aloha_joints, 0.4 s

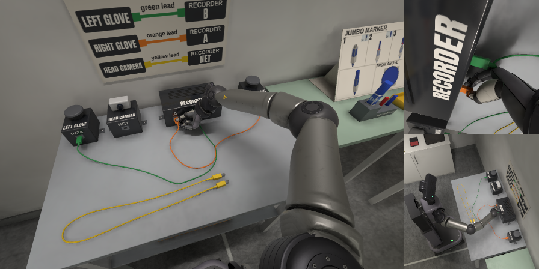R joints 98 52 61 75 136 43 -45, 622 -182 51, 62 74 -25, -28 -10 -96, 2, tips 6 36 102, 20 50 106, 7 52 107, -8 36 46. Torso joints 681. Base. Head -26 50. Camera 119 -36 570, 58 -29 -76, -44 -90 0
[1.709, 0.906, 1.070, 1.317, 2.368, 0.751, -0.783, 0.03, 0.006, 0.036, 0.102, 0.020, 0.050, 0.106, 0.007, 0.052, 0.107, -0.008, 0.036, 0.046, 0.681, 0.000, 0.000, 0.000, -0.459, 0.867]

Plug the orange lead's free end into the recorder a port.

[1.727, 0.935, 1.057, 1.376, 2.342, 0.724, -0.769, 0.00, 0.015, 0.054, 0.094, 0.017, 0.035, 0.101, 0.005, 0.035, 0.099, -0.008, 0.036, 0.046, 0.681, 0.000, 0.000, 0.000, -0.458, 0.867]
